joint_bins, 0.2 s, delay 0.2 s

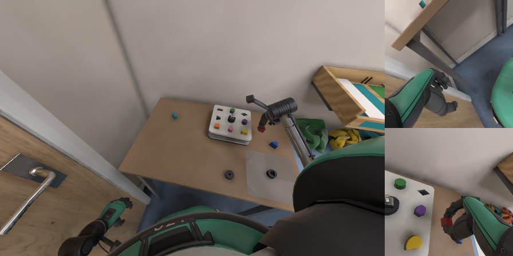R joints -9 31 18 122 5 -91 52, 386 -458 887, 1 0 -100, 57 -82 1, 14, tips 12 32 123, 24 60 124, 10 62 125, -10 40 61, -21 40 55. L joints -36 32 -7 108 34 -27 -20, 245 238 644, 0 1 -100, -88 47 1, 40, tips 15 -19 125, 21 -74 125, 4 -74 125, -12 -75 122, -27 -77 109. Torso joints 302. Base. Camera 104 -22 1352, 60 -19 -78, -28 -96 2

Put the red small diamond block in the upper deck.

143 146 121 107 170 149 80 0 127 123 132 128 130 129 128 131 130 128 129 127 128 128 127 128 128 128 128 128 128 128 107 128 128 128 128 128 128 128 128 128 128 128 128 128 128 128 128 128 128 128
